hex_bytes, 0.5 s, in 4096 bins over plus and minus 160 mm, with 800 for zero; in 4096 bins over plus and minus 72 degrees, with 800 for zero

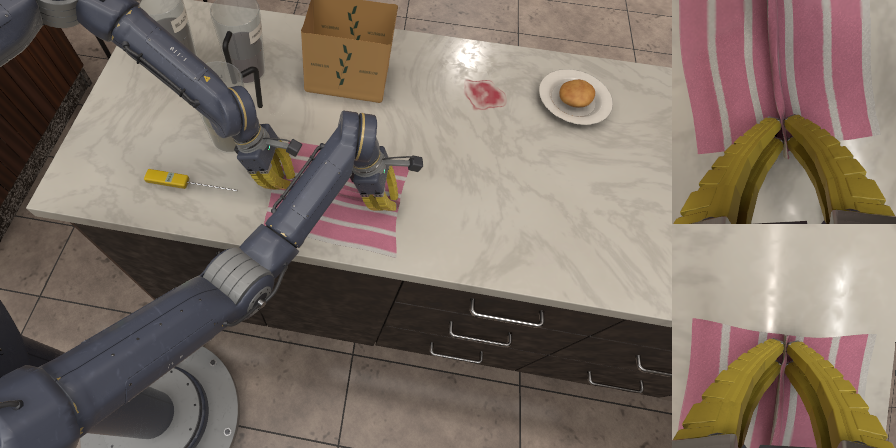R 137 911 519, 36 93 -7, -21 0 -98, 2. L -101 911 573, 36 93 -8, -21 0 -98, 3. Camera 922, 2 89 45, 100 -2 0

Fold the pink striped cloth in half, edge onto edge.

81E8047C97F68037FCEA880F7FF7D4800800800EAF
